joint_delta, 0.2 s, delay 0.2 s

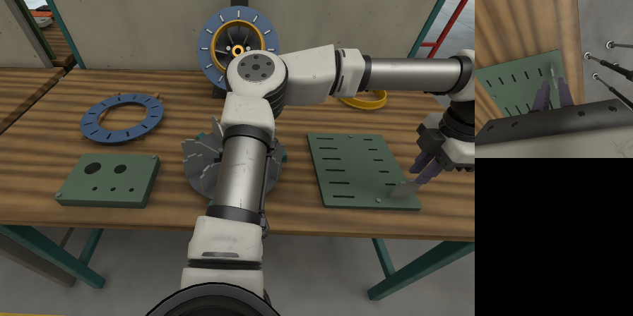R joints 17 108 86 94 72 93 -5, 451 -479 109, 0 0 -100, -96 30 0, 18. Torso joints 549. Base. Camera 247 -21 500, 66 -18 -73, -26 -97 0

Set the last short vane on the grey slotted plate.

R498481520516520478492500
